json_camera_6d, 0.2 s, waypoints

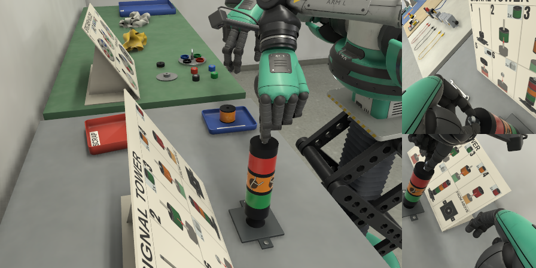R 102 -164 740, 1 85 53, -67 40 -63, 75, tips 15 2 125, 24 92 126, 6 92 125, -10 40 66, -21 39 59. L 111 -3 567, 0 85 53, 5 -52 85, 2, tips 15 -35 124, 16 -58 125, 6 -45 63, -10 -42 56, -22 -42 51. Base. Camera 518, -1 -85 -53
{"right": {"position": [0.102, -0.164, 0.740], "rotation": [0.742, 0.352, -0.571, -0.671, 0.396, -0.627], "gripper": 0.075, "thumb": [0.015, 0.002, 0.125], "index": [0.024, 0.092, 0.126], "middle": [0.006, 0.092, 0.125], "ring": [-0.010, 0.040, 0.066], "little": [-0.021, 0.039, 0.059]}, "left": {"position": [0.111, -0.003, 0.567], "rotation": [-0.999, -0.023, 0.040, 0.046, -0.525, 0.850], "gripper": 0.002, "thumb": [0.015, -0.035, 0.124], "index": [0.016, -0.058, 0.125], "middle": [0.006, -0.045, 0.063], "ring": [-0.010, -0.042, 0.056], "little": [-0.022, -0.042, 0.051]}, "base": [0.000, 0.000, 0.000]}

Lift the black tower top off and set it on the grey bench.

{"right": {"position": [0.102, -0.164, 0.739], "rotation": [0.741, 0.352, -0.571, -0.671, 0.397, -0.627], "gripper": 0.075, "thumb": [0.015, 0.002, 0.125], "index": [0.024, 0.091, 0.125], "middle": [0.006, 0.092, 0.125], "ring": [-0.010, 0.040, 0.066], "little": [-0.021, 0.039, 0.059]}, "left": {"position": [0.111, -0.014, 0.557], "rotation": [-0.990, -0.073, 0.121, 0.141, -0.521, 0.842], "gripper": 0.000, "thumb": [0.016, -0.046, 0.121], "index": [0.017, -0.048, 0.122], "middle": [0.006, -0.045, 0.063], "ring": [-0.011, -0.042, 0.056], "little": [-0.021, -0.041, 0.051]}, "base": [0.000, 0.000, 0.000]}
